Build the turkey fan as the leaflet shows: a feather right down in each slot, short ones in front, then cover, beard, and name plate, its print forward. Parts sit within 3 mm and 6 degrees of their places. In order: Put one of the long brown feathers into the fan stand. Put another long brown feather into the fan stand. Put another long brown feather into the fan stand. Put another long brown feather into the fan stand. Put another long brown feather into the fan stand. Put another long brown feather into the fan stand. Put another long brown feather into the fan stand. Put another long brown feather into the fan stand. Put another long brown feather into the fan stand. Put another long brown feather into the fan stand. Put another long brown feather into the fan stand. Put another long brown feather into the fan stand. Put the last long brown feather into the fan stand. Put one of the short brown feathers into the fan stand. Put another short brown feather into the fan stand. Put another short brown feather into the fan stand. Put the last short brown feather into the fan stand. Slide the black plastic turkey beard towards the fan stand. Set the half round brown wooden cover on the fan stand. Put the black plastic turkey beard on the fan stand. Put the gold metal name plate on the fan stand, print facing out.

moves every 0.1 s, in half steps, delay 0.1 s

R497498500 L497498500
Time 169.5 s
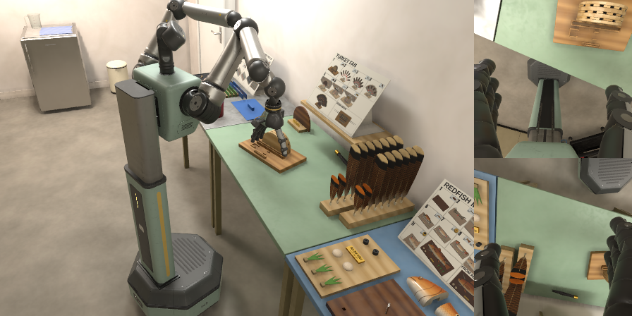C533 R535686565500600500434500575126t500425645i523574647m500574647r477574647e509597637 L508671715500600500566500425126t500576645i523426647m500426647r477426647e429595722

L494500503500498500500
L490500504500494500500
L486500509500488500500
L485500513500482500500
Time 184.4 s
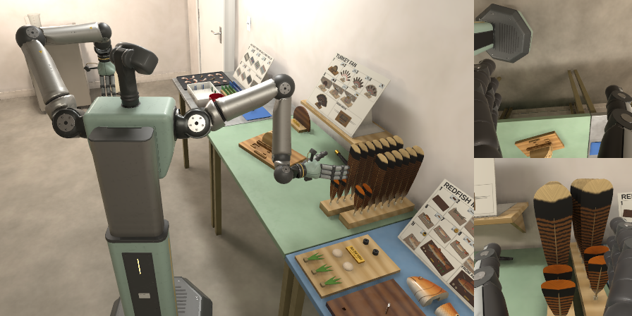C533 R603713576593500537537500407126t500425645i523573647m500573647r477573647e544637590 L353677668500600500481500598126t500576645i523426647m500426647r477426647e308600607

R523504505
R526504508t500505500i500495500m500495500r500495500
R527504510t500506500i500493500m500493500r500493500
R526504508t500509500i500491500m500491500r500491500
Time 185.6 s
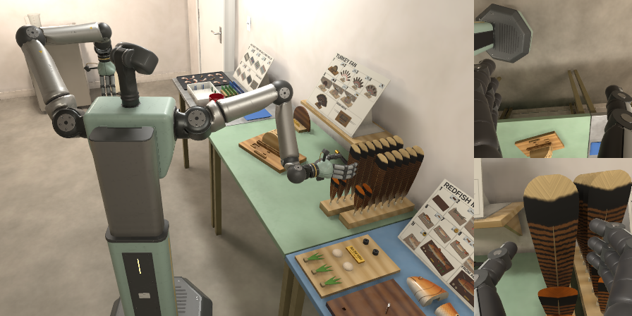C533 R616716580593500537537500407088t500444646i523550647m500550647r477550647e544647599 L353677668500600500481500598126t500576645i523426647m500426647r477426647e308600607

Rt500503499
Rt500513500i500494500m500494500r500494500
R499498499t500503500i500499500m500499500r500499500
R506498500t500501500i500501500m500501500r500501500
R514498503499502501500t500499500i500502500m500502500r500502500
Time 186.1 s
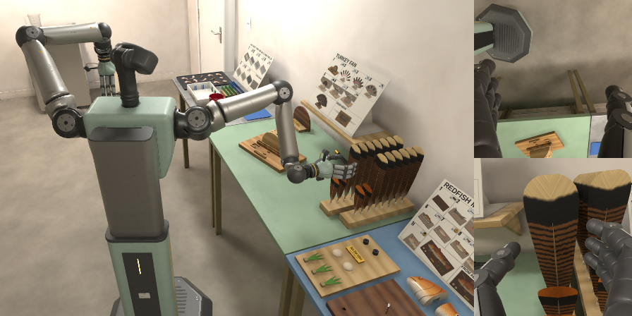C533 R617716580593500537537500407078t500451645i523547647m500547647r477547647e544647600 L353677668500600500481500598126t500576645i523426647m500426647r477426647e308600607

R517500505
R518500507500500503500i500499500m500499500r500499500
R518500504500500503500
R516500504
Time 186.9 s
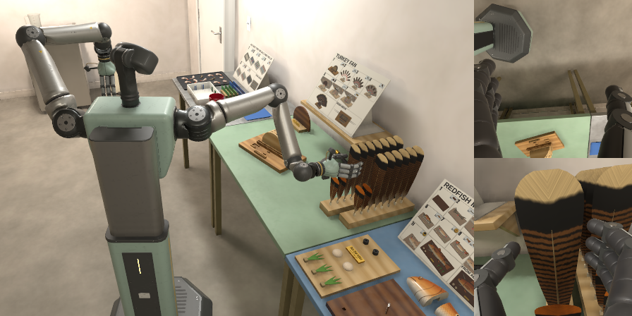C533 R623717583593502536536500407080t500450645i523548647m500548647r477548647e541654610 L353677668500600500481500598126t500576645i523426647m500426647r477426647e308600607

Rt500501500i500498500m500498500r500498500
Rt500505500i500495500m500495500r500495500
hold
Ri500495500m500495500r500495500
Rt500503500i500495500m500495500r500495500
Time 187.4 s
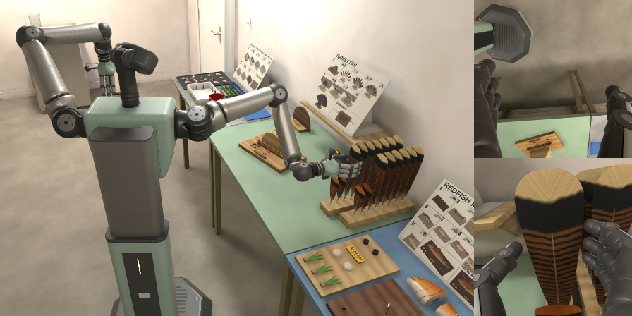C533 R623717583593502536536500407072t500454645i523543647m500543647r477543647e541654610 L353677668500600500481500598126t500576645i523426647m500426647r477426647e308600607

Ri500495500m500495500r500495500
Rt500502500i500495500m500495500r500495500
Rt500504500i500495500m500495500r500495500
Rt500505500i500495500m500495500r500495500
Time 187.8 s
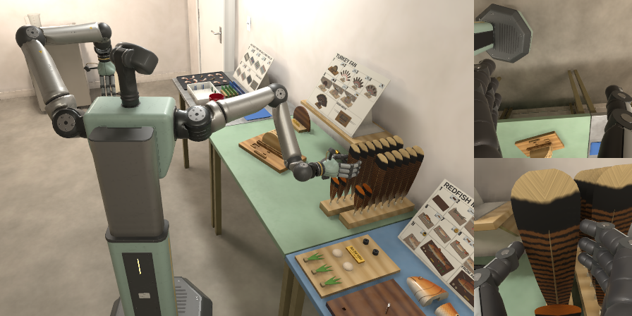C533 R623717583593502536536500407065t500455645i523539647m500538647r477538647e541654610 L353677668500600500481500598126t500576645i523426647m500426647r477426647e308600607

Rt500499500i500500499m500495500r500495500
Rt500499500m500500499r500495500
Rt500501500i500499500m500499500r500499500
Rt500508499i500497500m500498499r500499499
Rt500514499i500494500m500494500r500496499
Rt500516498i500493499m500493499r500494499
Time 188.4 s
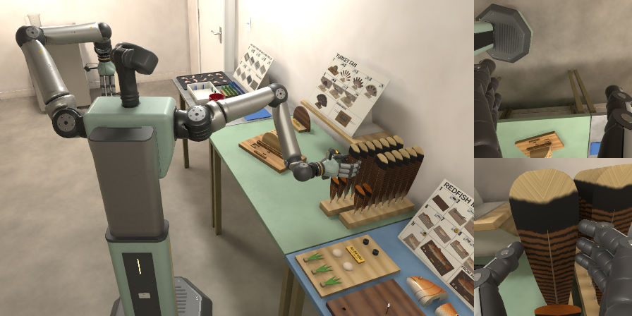C533 R623717583593502536536500407061t500457645i523537646m500536647r477535646e541654610 L353677668500600500481500598126t500576645i523426647m500426647r477426647e308600607

Rt500514498i500492499
R497494497t500514498i500491499m500491499r500492499
R497490497
R497484497
R497480497
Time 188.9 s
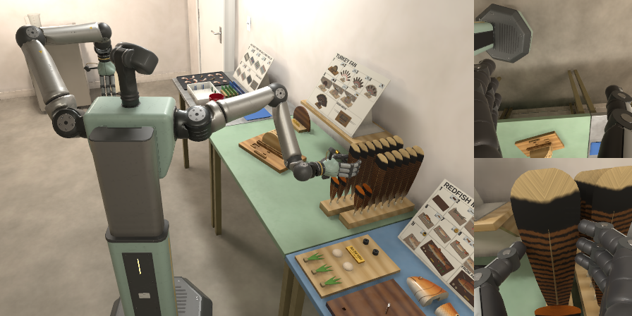C533 R623716583593502536536500407060t500457645i523537646m500536647r477534646e540654611 L353677668500600500481500598126t500576645i523426647m500426647r477426647e308600607

R497474497
R499470499
R499470499
R497470497
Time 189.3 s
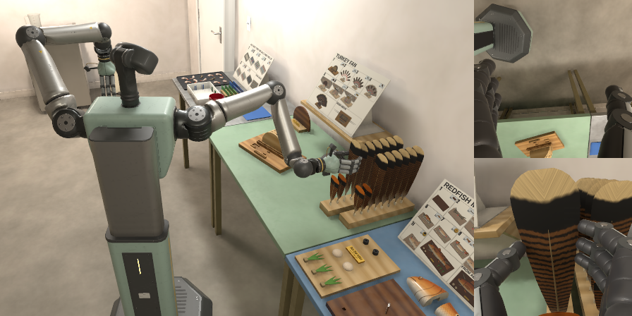C533 R623711583593502536536500407060t500457645i523537646m500536647r477534646e539652613 L353677668500600500481500598126t500576645i523426647m500426647r477426647e308600607

R497474497
R497478497
R499484496
R499488496
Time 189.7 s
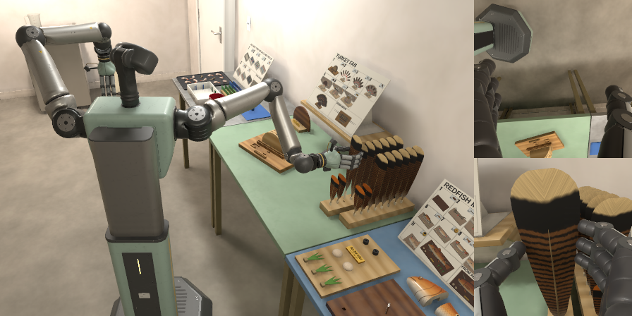C533 R623706583593502536536500407060t500457645i523537646m500536647r477534646e536651617 L353677668500600500481500598126t500576645i523426647m500426647r477426647e308600607

hold
hold
hold
R493494507
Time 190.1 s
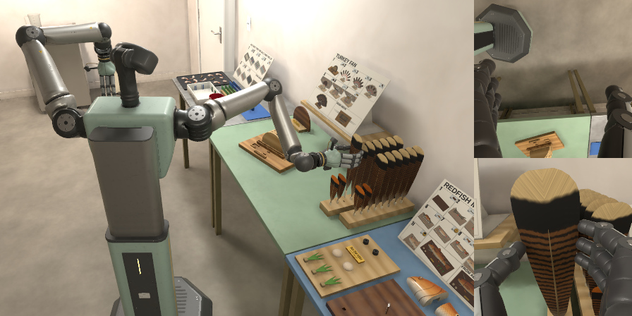C533 R623705582593502536536500407060t500457645i523537646m500536647r477534646e536651617 L353677668500600500481500598126t500576645i523426647m500426647r477426647e308600607

R490492519
R486488531501498501500
R479484541501496501500
R473480554501496501500e471480530
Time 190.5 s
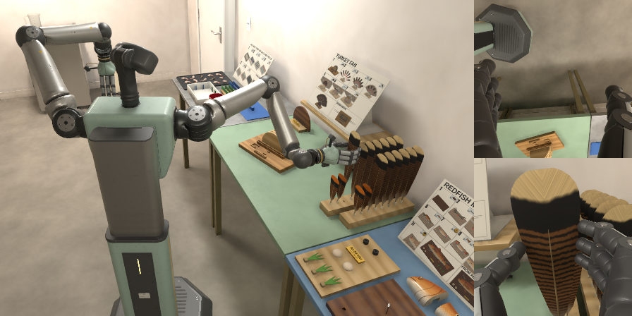C533 R621703588593503537537501407060t500457645i523537646m500535647r477534646e533650620 L353677668500600500481500598126t500576645i523426647m500426647r477426647e308600607

R470476566503496500500
R467474571501494499500
R463474573501494499500
R459476571500494500500e445478542
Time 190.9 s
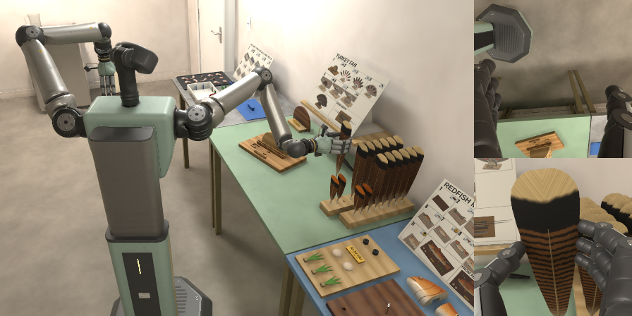C533 R613698605591502541541502409047t500465644i523531646m500530646r477530646e524641628 L353677668500600500481500598126t500576645i523426647m500426647r477426647e308600607

R457478570500494500500t500511498i500492499m500492499r500492499
R500498494500500500500t500499502i500501501m500500501r500501501
Rt500500502i500499501m500498501r500499501
Rt500501502i500497501m500497501r500497501
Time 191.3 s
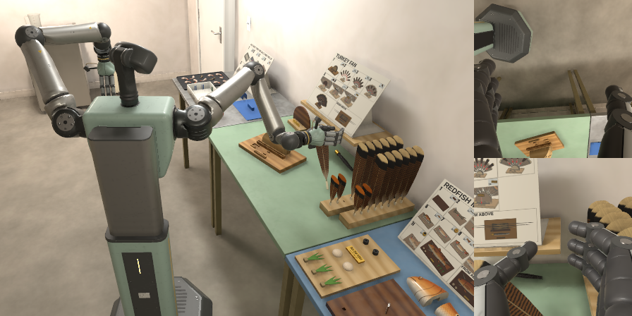C533 R611697608591503542542501409038t500470644i523528646m500526646r477526646e520641631 L353677669500600499481501598126t500576645i523426647m500426647r477426647e308600607

Rt500504500
Rt500505500i500496500m500495500r500495500
Rt500505500i500496500m500495500r500495500
Rt500504500i500496500m500495500r500495500
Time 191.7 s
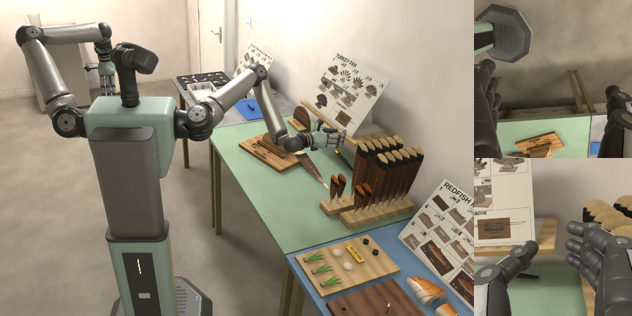C533 R612697608591503542542502409030t500474645i523524646m500522647r477522646e520641631 L353677668500600500481500598126t500576645i523426647m500426647r477426647e308600607

Rt500504500i500496500m500495500r500496500
Rt500504500i500496500m500495500r500495500
Rt500504500i500496500m500495500r500495500
Rt500504500i500496500m500495500r500495500
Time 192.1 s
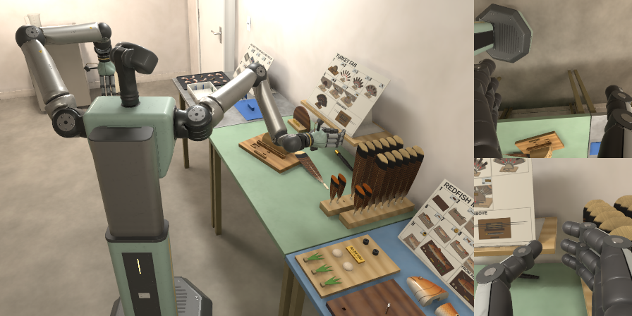C533 R612697608591503542542502409018t500479645i523519646m500515647r477515646e520641631 L353677668500600500481500598126t500576645i523426647m500426647r477426647e308600607

Rt500504500i500496500m500495500r500495500
Rt500504500i500496500m500495500r500495500
Rt500504500i500496500m500495500r500495500
R497498497t500504500i500496500m500495500r500495500
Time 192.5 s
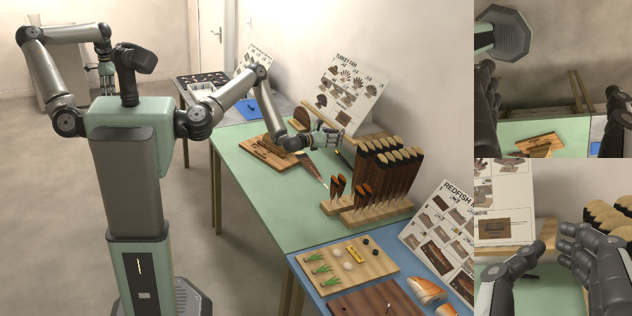C533 R611697608591503542542502409009t500483645i523514646m500510647r477510647e520641631 L353677668500600500481500598126t500576645i523426647m500426647r477426647e308600607

Rt500504500i500496500m500495500r500495500
Rt500504500i500496500m500496500r500496500
Rt500504500i500496500r500497500
Rt500504500i500496500
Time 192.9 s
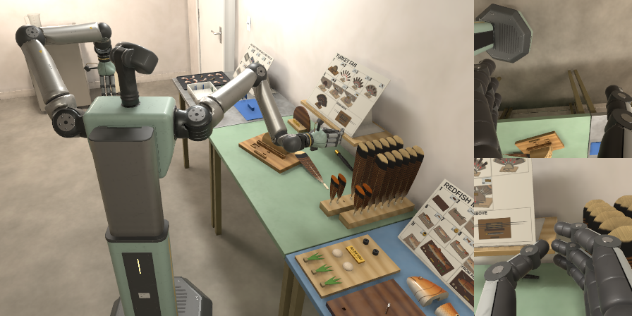C533 R611697608591503542542502409001t500487645i523510646m500505647r477505647e520641631 L353677668500600500481500598126t500576645i523426647m500426647r477426647e308600607

R497492497t500504500i500495500e501490499 L497494497e503494503
R497482497t500505500e501480499 L497482497e503484503
R497468497t500505500i500497500e500470500 L499470496e501472504
R497458497t500502499i500499500m500498499r500499500e496464504 L499460496e503462503
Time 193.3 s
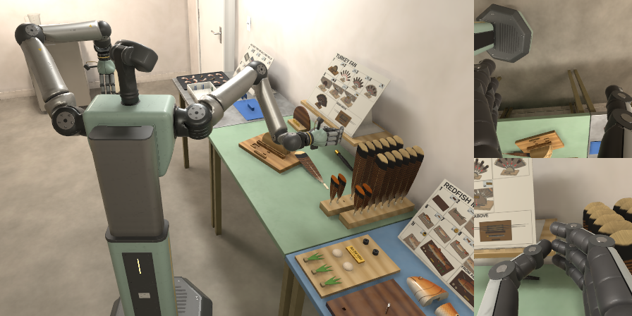C533 R611693608591503542542502409000t500491645i523505646m500506647r477504647e521637631 L353674668500600500481500598126t500576645i523426647m500426647r477426647e308597607

R497448497t500507497i500497499m500495498r500496499e489464511 L497450497e507454501
R497442497t500511495i500494498m500492497r500494498e483468520 L497444497e508452500
R497448497t500512494i500494497m500491496r500494497e489464511 L497450497e506456503
R499454499m500491496e497458503 L497456497e504458504
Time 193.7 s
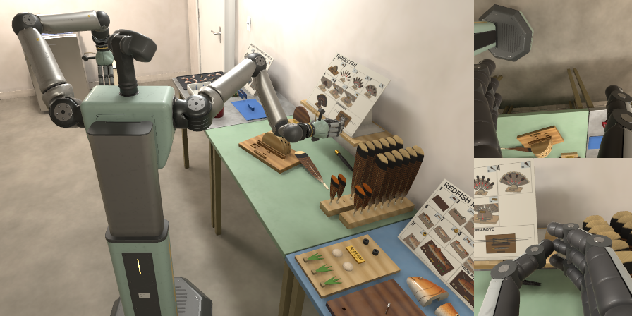C533 R611682608591503542542502409000t500494644i523500645m500506648r477499645e519629633 L353663668500600500481500598126t500576645i523426647m500426647r477426647e308587606

R497454497t500510495e497458503 L497456497e504458504
R497454497i500499500e496460504 L497454497e503458503
R497456497e497460503 L497456497e504458504
R497458497e500458500 L497460497e503460506
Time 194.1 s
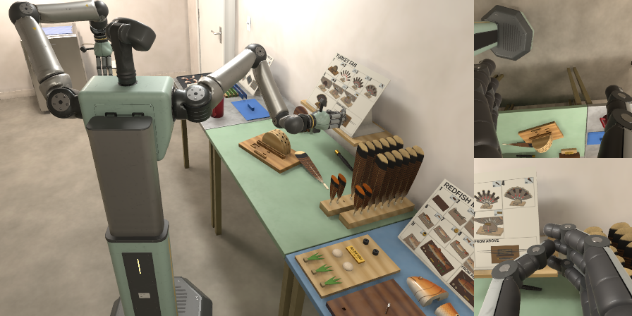C533 R611674608591503542542502409000t500495644i523499644m500507648r477498644e519621633 L353654668500600500481500598126t500576645i523426647m500426647r477426647e308580606

R497456497e499460501 L497458497e504458504
R497454497e497460503 L497456497e503458503
R497454497e497460503 L497456497e503458503
R497456497e499460501 L499458496e503460506
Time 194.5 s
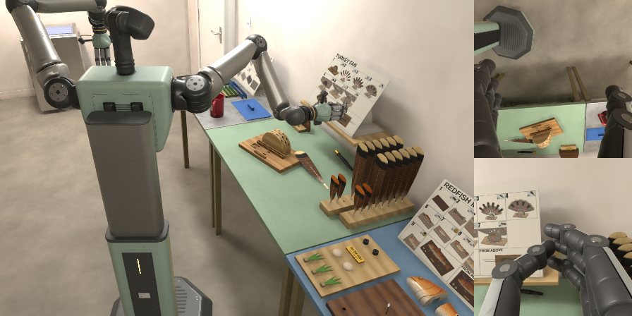C533 R611665608591503542542502409000t500495644i523498644m500507648r477498644e519612633 L353645668500600500481500598126t500576645i523426647m500426647r477426647e308570606

R497460497e501456499 L499462496e503460506
R497468497e511452489 L497470497e499464507
R497480497e510466490 L497480497
hold
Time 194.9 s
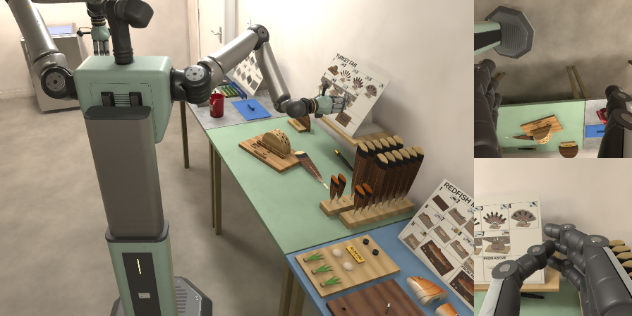C533 R611657608591503542542502409000t500495644i523498644m500507648r477498644e521600630 L353638668500600500481500598126t500576645i523426647m500426647r477426647e307560607

hold
hold
hold
hold
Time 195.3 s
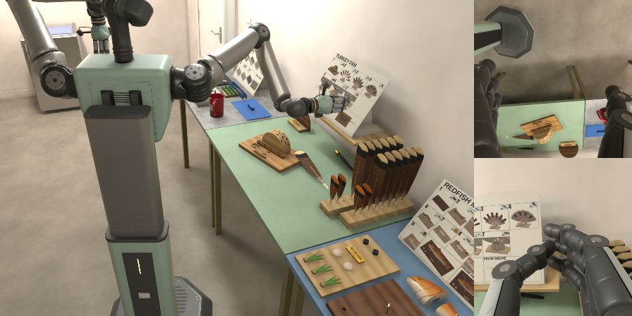C533 R611658608591503542542502409000t500495644i523498644m500507648r477498644e521600630 L353638668500600500481500598126t500576645i523426647m500426647r477426647e307561607

R497500497497502500500t500508496i500501500m500491496r500501500
R493506499494506500500t500505498i500503501m500494497r500503501
R490514504492512500500t500497500i500509502m500501498r500510502
R487518507487514499500t500497501i500508502m500500499r500509503
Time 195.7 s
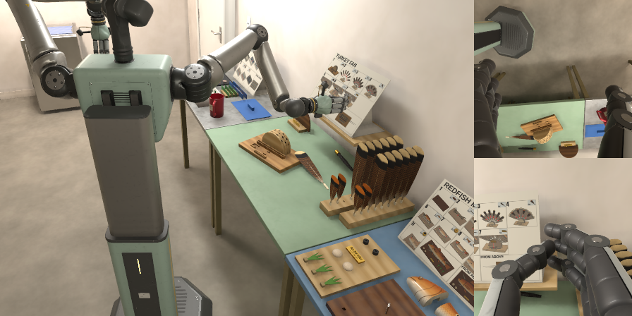C533 R611659608592504539539499408000t500494644i523500644m500508647r477499644e519602633 L353637668500600500481500598126t500576645i523426647m500426647r477426647e307560607

R483526509482516502500t500494501i500509502m500503499r500510502
R482534507477520503500t500497501i500504501m500501500r500505501
R477542509473518507500t500494501i500506501m500504500r500506501
R475544509473516513500t500492500i500507500m500507500r500507500
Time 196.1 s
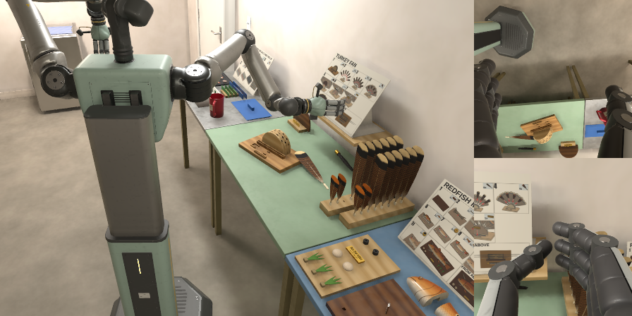C533 R608666611596510526527486405002t500490645i523509646m500510646r477509646e507610644 L353638669500600500481500598126t500576645i523426647m500426647r477426647e307560607

R475546509473512516500t500489500i500510500m500510500r500510500e428502531
R475548509473508519500t500488500i500511500m500511500r500511500
R476546507473506522500t500488500i500512500m500512500r500512500
R476546510475502523500t500488500i500512500m500512500r500512500
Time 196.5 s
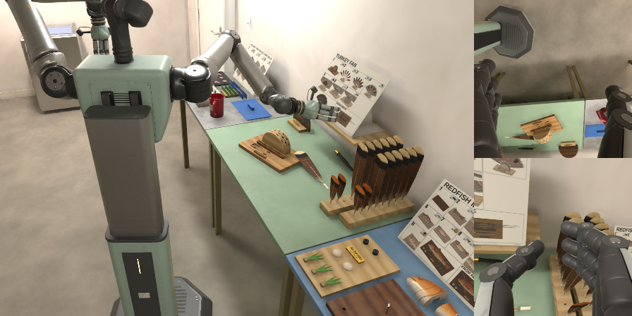C533 R603678613595528514523468408027t500477645i523521647m500522646r477522647e490612651 L353637668500600500481500598126t500576645i523426647m500426647r477426647e308561607

R476546510475498523500t500488500i500512500m500512500r500512500e476482505
R475546509475494523500t500487500i500512500m500512500r500512500
R473544507476492524500t500487500i500512500m500512500r500512500
R475546506478492526500t500487500i500512500m500512500r500512500
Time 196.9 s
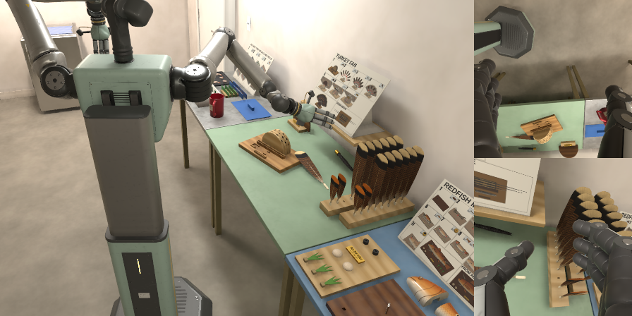C533 R597689616588546510533456417054t500464645i523535647m500536647r477536647e486610652 L353638668500600500481500598126t500576645i523426647m500426647r477426647e308561607

R475544506479492524500t500487500i500512500m500512500r500512500e499490499
R473544507479490524500t500487500i500512500m500512500r500512500
R475544506479488524500t500487500i500512500m500512500r500512500
R473542505481486523500t500487500i500512500m500512500r500512500
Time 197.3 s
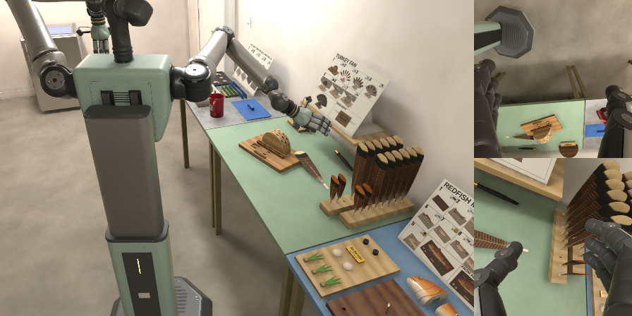C533 R592700618578563508547451427083t500449645i523550647m500550647r477550647e486609652 L353637668500600500481500598126t500576645i523426647m500426647r477426647e307560607

R472540503483482523500t500487500i500512500m500511500r500512500e514494494
R472538503483480523500t500486500i500512500m500511500r500511500
R473538502483480523500t500488500i500511500m500511500r500511500
R475538500485482521500t500487499i500511499m500511499r500511499
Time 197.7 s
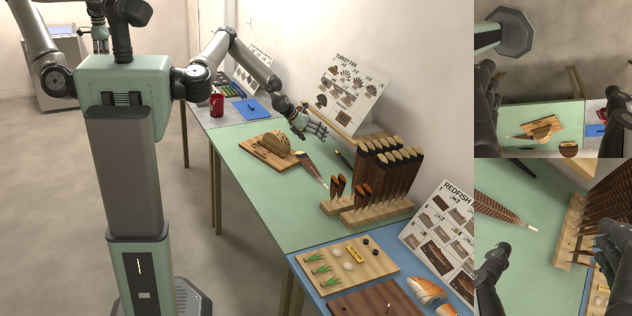C533 R586708619567574509563451440109t500436646i523563647m500562647r477563647e489609651 L353637668500600500481500598126t500576645i523426647m500426647r477426647e308561607

R473538502486482523500t500491500i500509500m500509500r500509500
R473538505485480524500i500506500m500506500r500506500e520502494
R473538505485480521500t500497500
R473536505488480521500
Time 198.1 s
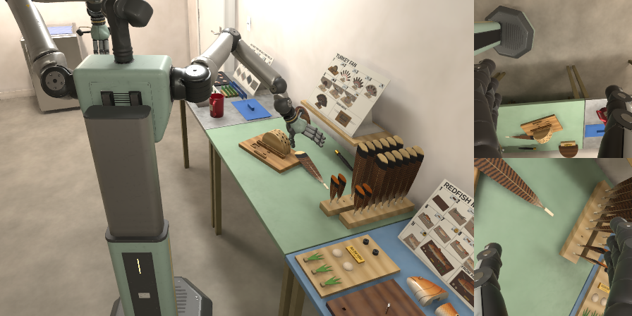C533 R580718620550586507580457457126t500425645i523574647m500574647r477574647e494611650 L353637668500600500481500598126t500576645i523426647m500426647r477426647e308561607

R473534502488478521500
R473534499490478521500
R475532500492476520500
R475532500492476520500e525512491
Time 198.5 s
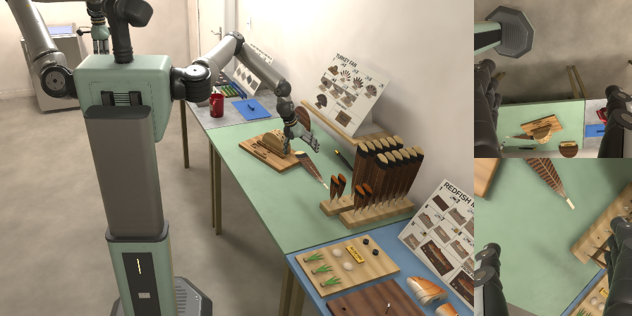C533 R575725621537593507590466473126t500424645i523574647m500574647r477574647e497614649 L353637668500600500481500598126t500576645i523426647m500426647r477426647e308561607

R475530500495476520500
R473530499495476520500 L497500497
R472530500492476520500
R472530503492476520500
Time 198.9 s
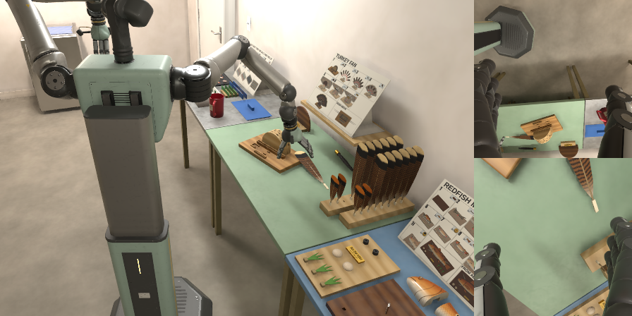C533 R569733621521597507597479492126t500424645i523574647m500574647r477574647e503617647 L353637668500600500481500598126t500576645i523426647m500426647r477426647e308561607

R475530503492476520500
R476530502492478517500
R479524499493482516500
R482518499495484514500
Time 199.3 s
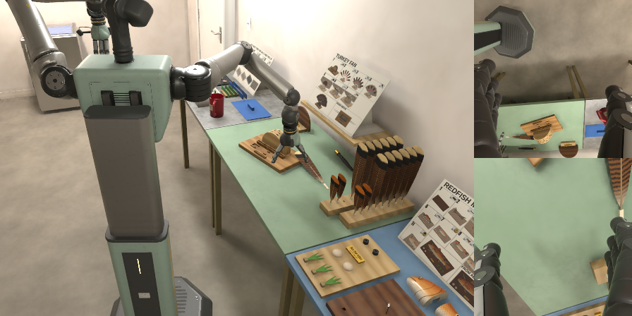C533 R563740622505600503599495511126t500424645i523574647m500574647r477574647e506624646 L353638669500600500481500598126t500576645i523426647m500426647r477426647e308561607

R487514499496488510500
R490510499497492506500
R493504499
hold
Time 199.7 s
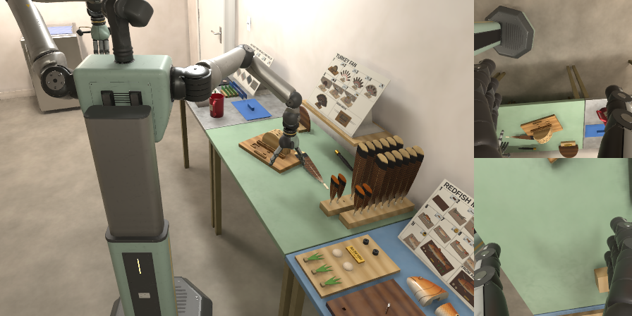C533 R561743622500600500598500518126t500424645i523574647m500574647r477574647e507626645 L353637668500600500481500598126t500576645i523426647m500426647r477426647e307561607

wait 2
Ri500502499r500501499
Ri500509496r500509496
Ri500516492r500516492
Ri500523486r500517491
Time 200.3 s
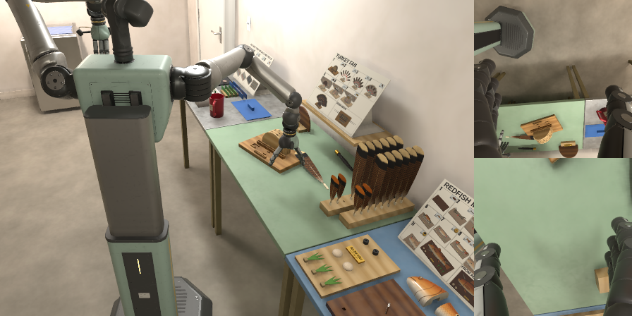C533 R561743622500600501598500517126t500424645i523579645m500574647r477579645e507626645 L353637668500600500481500598126t500576645i523426647m500426647r477426647e308561607

Ri500518488r500514492
Ri500512491r500513491
Ri500507494r500510492
Rr500507494
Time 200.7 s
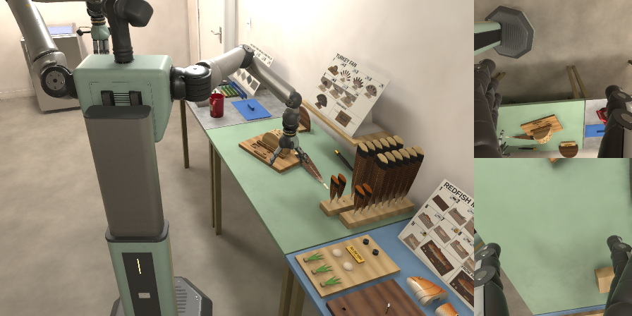C533 R561743622500600501598500517126t500424645i523600632m500574647r477597634e507626645 L353637668500600500481500598126t500576645i523426647m500426647r477426647e308561607

hold
Rr500502498 B499497501
B495490504
B489479509
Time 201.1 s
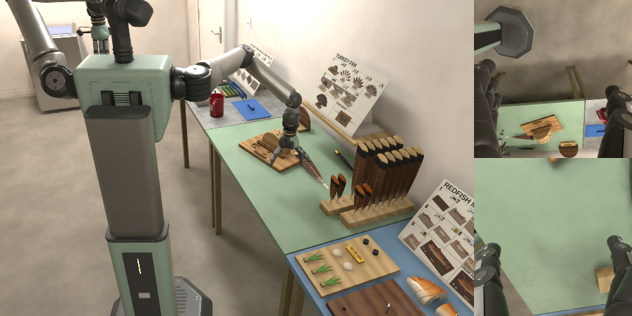C533 R562743623500600501598500518126t500424645i523603629m500574647r477602630e508626645 L353638668501600500481501598126t500576645i523426647m500426647r477426647e309561606

B483468513
B479459516
B475451520
B473446522
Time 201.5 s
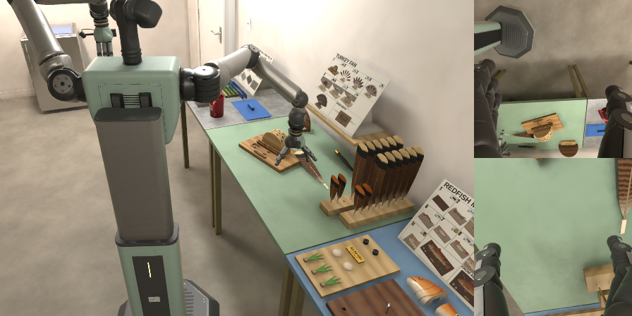C533 R571742622500600501598499521126t500425645i523603629m500574647r477602629e517626643 L360638660501600500478501597126t500576645i523426647m500426647r477426647e318561597

B472444523
B471443523
B472444523
B474448522
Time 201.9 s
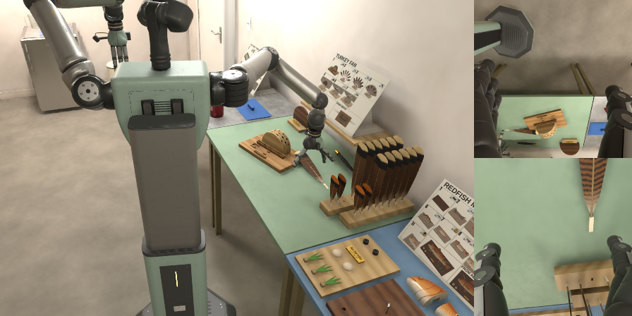C533 R593743622500600501596500528126t500425645i523603629m500574647r477602629e539626638 L381638644500600500470500595126t500576645i523426647m500426647r477426647e346561576

B477453520
B480461516
B485471512
B491482507
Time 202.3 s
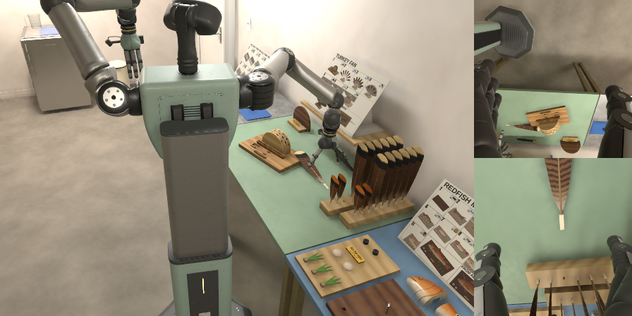C533 R608743623500600501594500533126t500425645i523603629m500574647r477603629e550626637 L395637634500600500465500594126t500576645i523426647m500426647r477426647e359561566

B496493503
hold
hold
hold
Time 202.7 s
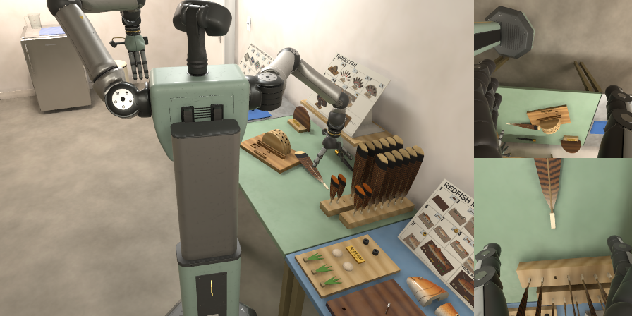C533 R610743624500600501594500535126t500425645i523603629m500574647r477603629e553626637 L397638632501600500464501593126t500576645i523426647m500426647r477426647e363561563

hold
hold
hold
hold
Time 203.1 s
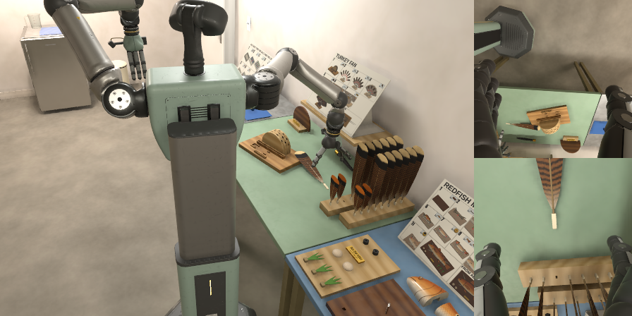C533 R611743623500600501594500535126t500425645i523603629m500574647r477603629e554626637 L398637632500600500464500593126t500576645i523426647m500426647r477426647e364561563

hold
hold
R497500497t500502500m500498500
R501506496t500503501i500499501m500495502r500499501
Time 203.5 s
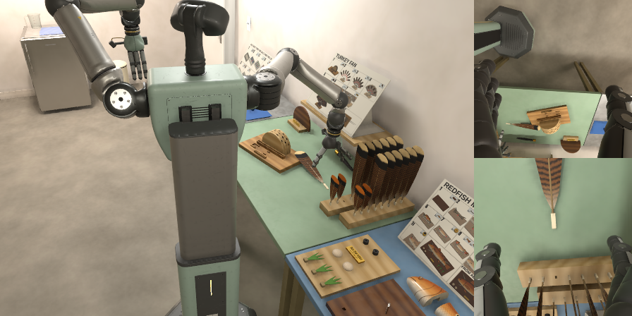C533 R611743624500600501594500535126t500425645i523603629m500574647r477603629e553626637 L397638632500600500464500593126t500576645i523426647m500426647r477426647e364561563

R501512496t500501500i500499500m500499500r500501500
R500516497t500503499i500500499m500497499 L501498496
R499518499t500503499i500501499
R497520497t500505499m500496499
